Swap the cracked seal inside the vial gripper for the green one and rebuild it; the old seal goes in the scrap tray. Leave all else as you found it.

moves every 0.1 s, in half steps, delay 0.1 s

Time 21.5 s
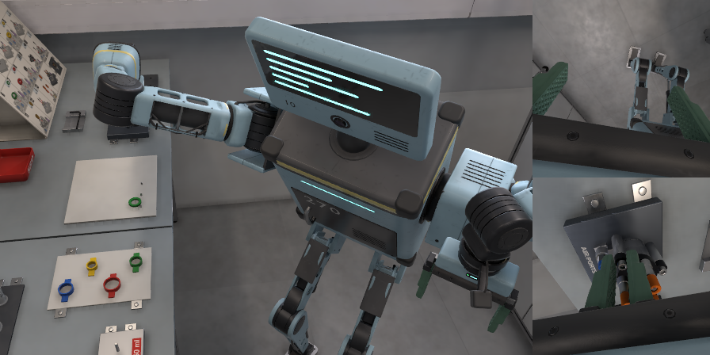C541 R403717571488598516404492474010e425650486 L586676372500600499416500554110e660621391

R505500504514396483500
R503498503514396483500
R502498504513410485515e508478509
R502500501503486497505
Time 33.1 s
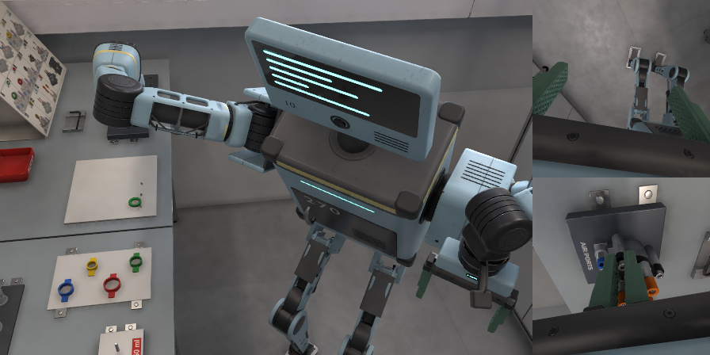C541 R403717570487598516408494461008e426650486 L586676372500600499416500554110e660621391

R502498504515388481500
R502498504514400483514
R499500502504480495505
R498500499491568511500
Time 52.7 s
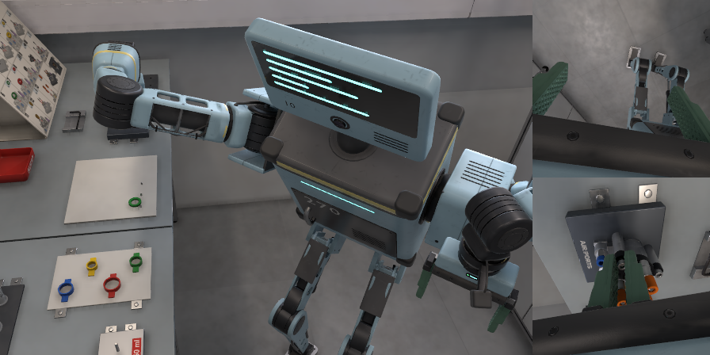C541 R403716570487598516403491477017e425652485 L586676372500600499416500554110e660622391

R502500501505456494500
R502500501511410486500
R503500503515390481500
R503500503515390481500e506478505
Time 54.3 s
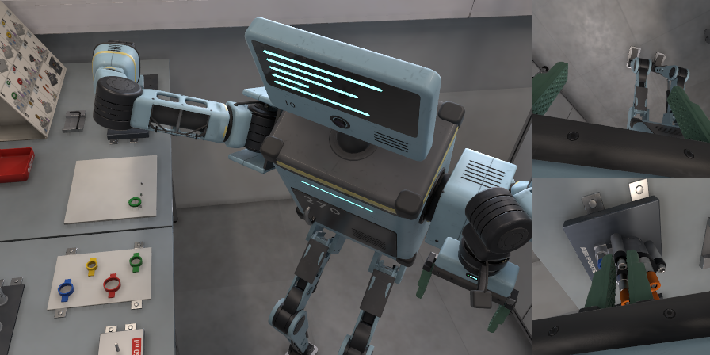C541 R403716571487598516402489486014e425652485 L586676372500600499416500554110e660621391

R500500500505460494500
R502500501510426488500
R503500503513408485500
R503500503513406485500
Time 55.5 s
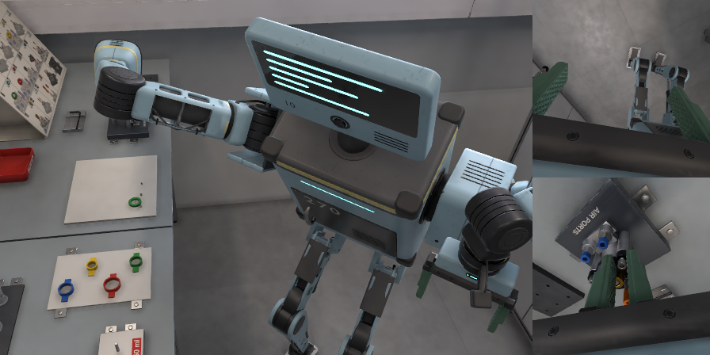C541 R404716571487598516463510408014e426647487 L586676372500600499416500554110e660621391

R497502497485608519500
R497502497485608519500
R497500497487590515500
R498498499492560509486
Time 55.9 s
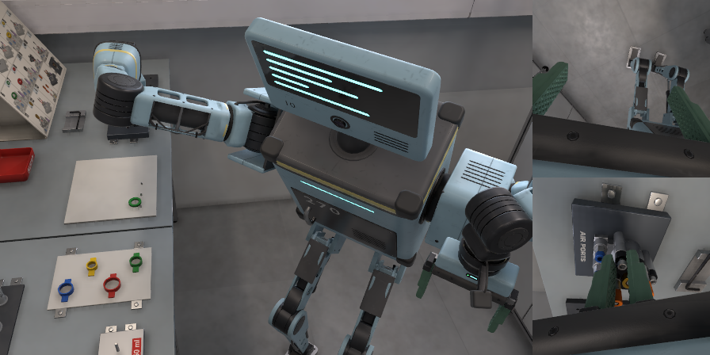C541 R403717571487598516410495457014e425651486 L586676372500600499416500554110e660621391

R500500500501496498500
R502500501509436489500
R502500501511410486500
R503500503513404485500
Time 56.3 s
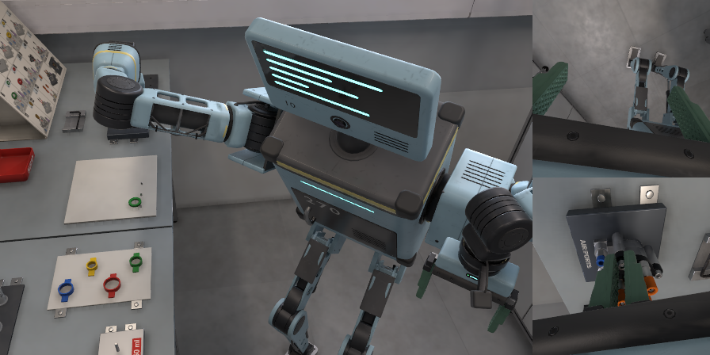C541 R403716571487598516409495459009e425651486 L586676372500600499416500554110e660621391

R502500504513406485500
R500498503513412485514e505484507
R500498503509444489505
hold
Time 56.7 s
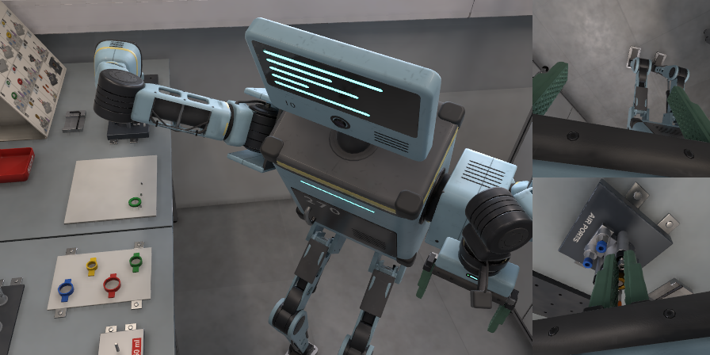C541 R404716571487598516456509410012e426648487 L586676372500600499416500554110e660622391

hold
R500502500499508502500
R500502497494548508500
R498502496489590517500
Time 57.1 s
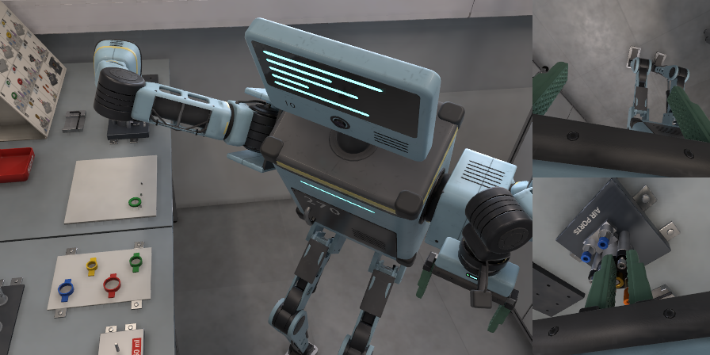C541 R404716571487598516463510408014e426647487 L586676372500600499416500554110e660622391

R497500497486610520500
R497500497485610519500
R497500497487590515500
R498500499492558509487
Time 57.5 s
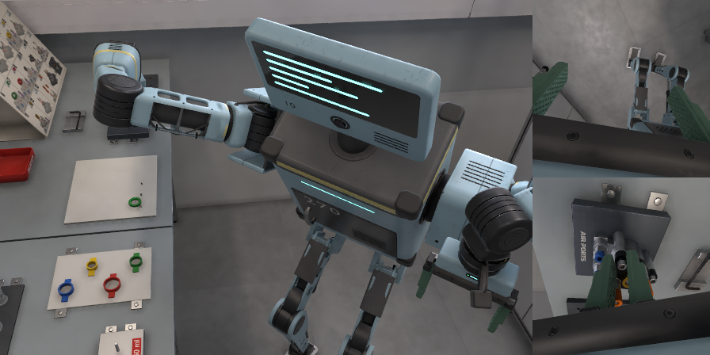C541 R403716571487598516410495457014e425651485 L586676372500600499416500554110e660622391

R500500500500496500500
R502500501509438489500
R503500503513410485500e505482507
R503500503513404485500
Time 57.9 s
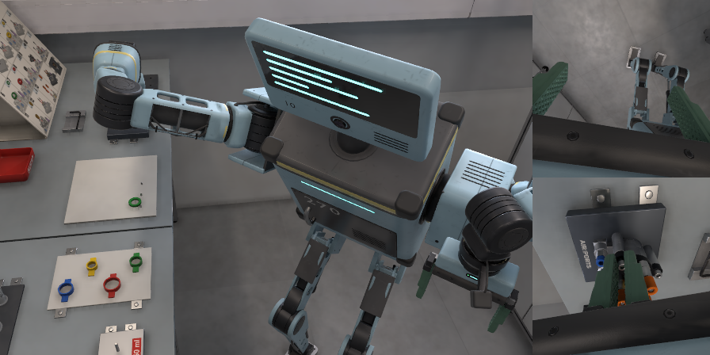C541 R403716570487598516409495460009e425651485 L586676372500600499416500554110e660622391

R502500504513404485500
R500500503513412485500
R500500503508444491500
R499500502503480497500
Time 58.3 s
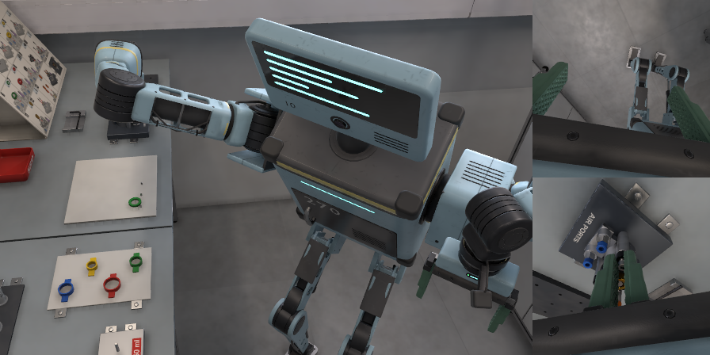C541 R404716571487598516456509410009e426648487 L586676372500600499416500554110e660622391

hold
hold
R499498502
R499496502
hold
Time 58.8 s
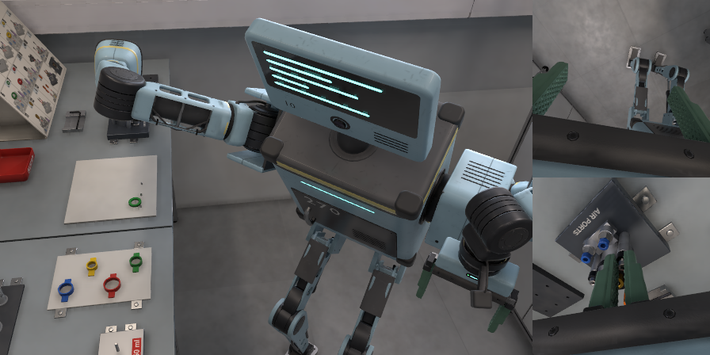C541 R404716571487598515465510407008e426647487 L586676372500600499416500554110e660622391

hold
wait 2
R500500500
R500502500502500501514
R500502500500500500505
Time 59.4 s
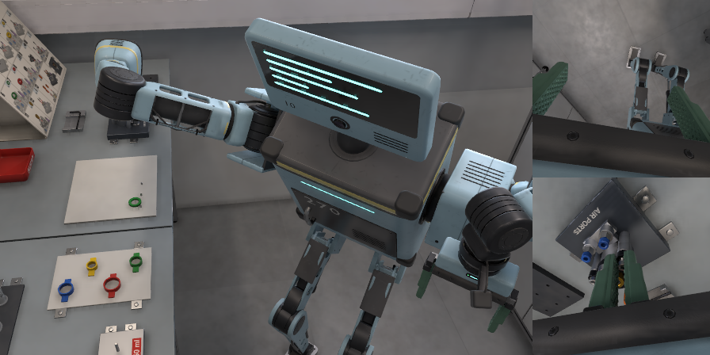C541 R404716571487598516465510407008e426647487 L586676372500600499416500554110e660622391

hold
R499502502
R500496500
R505468494
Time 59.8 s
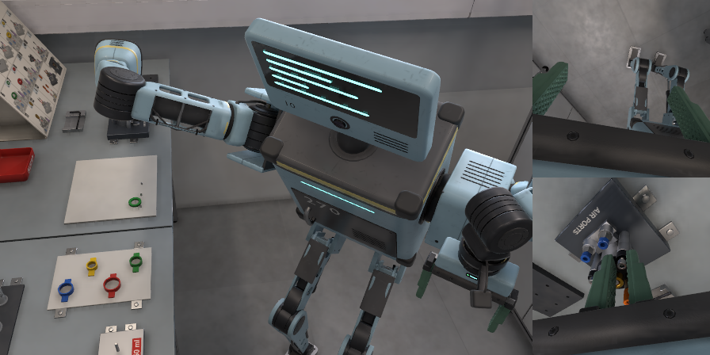C541 R404716571487598516465510407013e426647487 L586676372500600499416500554110e660622391

R508442491500502500500
R508442494498510499500
R506458502496520499500
R501480514488538498500
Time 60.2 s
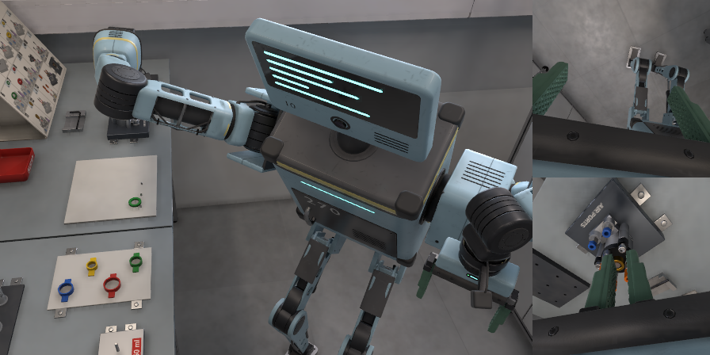C541 R405706570488598516460510409013e428644485 L586676372500600499416500554110e660622391

R498496522484556497500
R497502526481564498500
R496502527481566498500
R496504527481566498500
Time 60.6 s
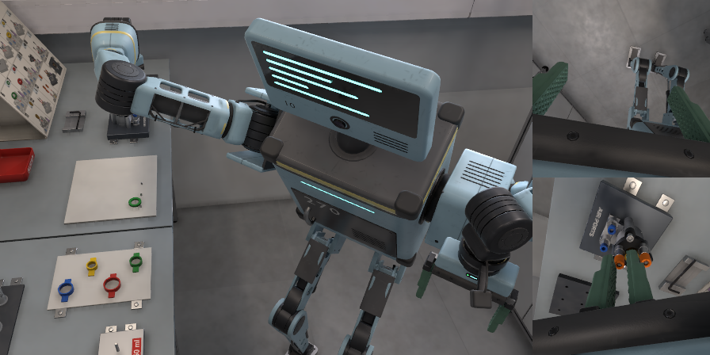C541 R405704575495600507426501432013e426647493 L586676372500600499416500554110e661622391

R494504526481566498500
R494502526481566498500
R494502526481566498500
R494502526481566498500
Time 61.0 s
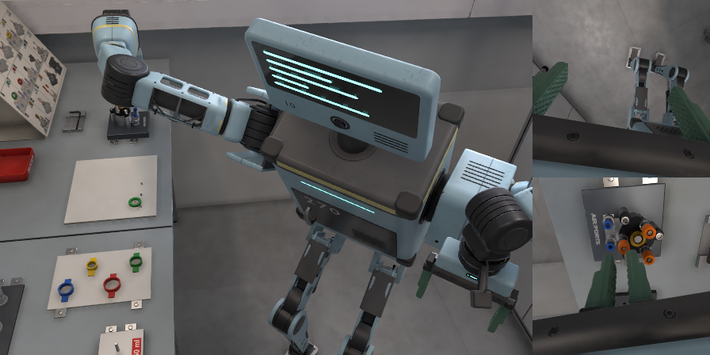C541 R404705580498600495403496476013e425650506 L586676372500600499416500554110e661622391

R492502525481566498500e504522555
R491504526481566498500e504532555
R492502525484562497500
R496502517490538500500
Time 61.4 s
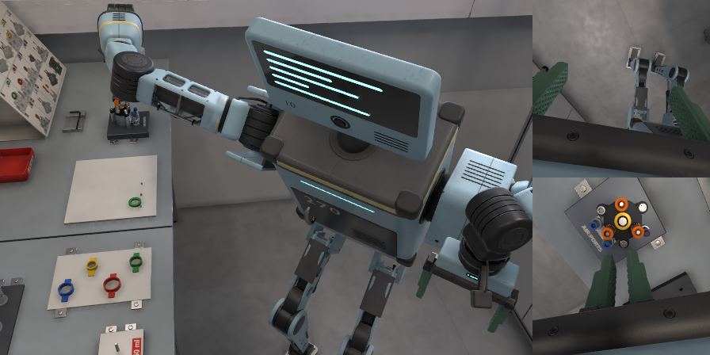C541 R403706586495598483403499526013e426655519 L586676372500600499416500554110e661621391

hold
R500500500500502500500
R500498497500500500500
R500504497
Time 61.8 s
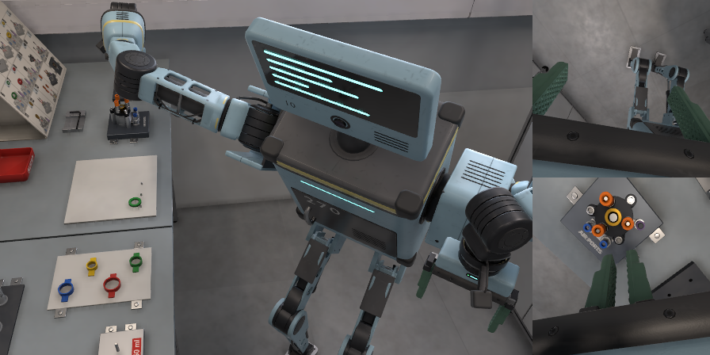C541 R402706587493598481407500536013e427656523 L586676372500600499416500554110e661621391

R501522496
R502542491
R499546492
R498542493
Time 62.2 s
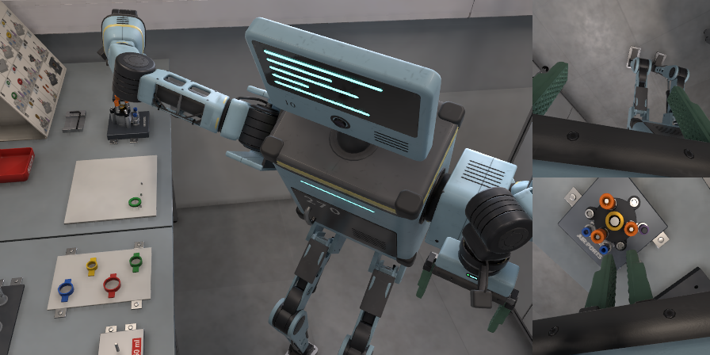C541 R402712586492598480407500536013e426657521 L586676372500600499416500554110e660621391

R499532494
R500520497
R498510499
hold
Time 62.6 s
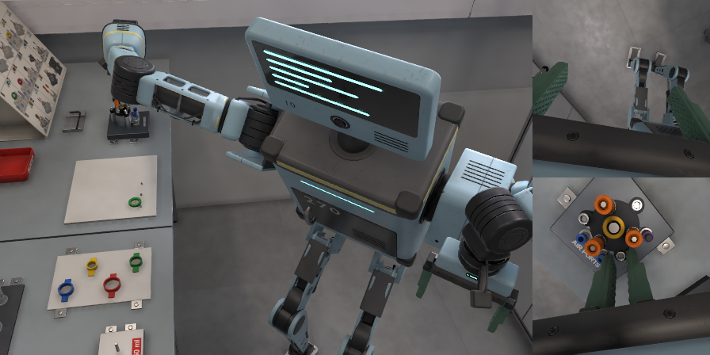C541 R402718585492598480407500536013e426658520 L586676372500600499416500554110e660621391

hold
R500502500
R500504500
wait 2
R501502498500536500500
R503498497500570500500
R503498497500582500500
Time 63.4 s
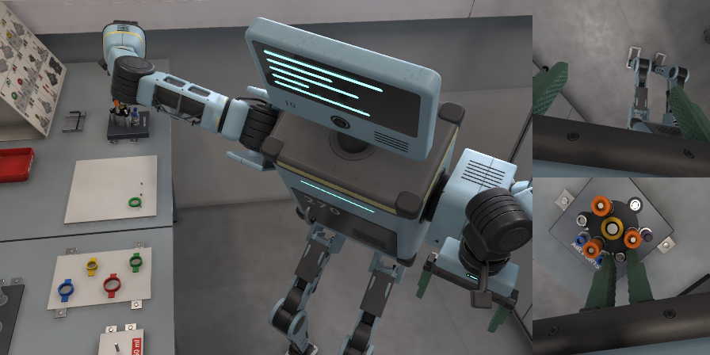C541 R402718585490598482411500546014e425658519 L586676372500600499416500554110e660621391

R501500498500570500487
R500500500500500500500
R499500502498426499500
R496500502498392499500
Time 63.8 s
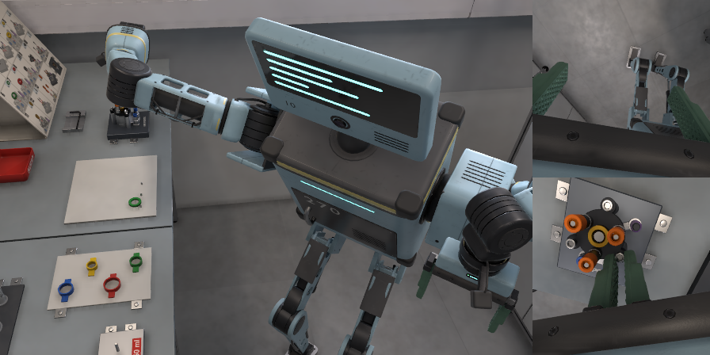C541 R402718585484598487433499575009e425657515 L586676372500600499416500554110e660621391

R496498502500386500500
R494498501500384500500
R494500501500402500514
R500500500502484501505
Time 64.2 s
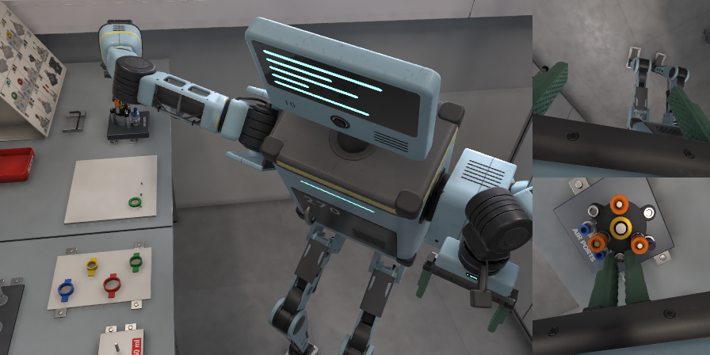C541 R401718585501598479400501500009e426659522 L586676372500600499416500554110e661621391

R503500500502570501500
R506500499499612502500
R504500498499618502500
R504500498500618500500
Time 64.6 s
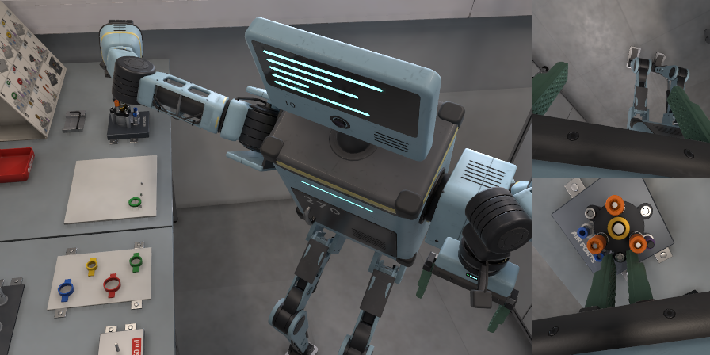C541 R402718585494598480404500528014e426659521 L586676372500600499416500554110e660621391

R503500497500602500486
R501500498500520500500
R497500500500430500500
R495500503501388498500
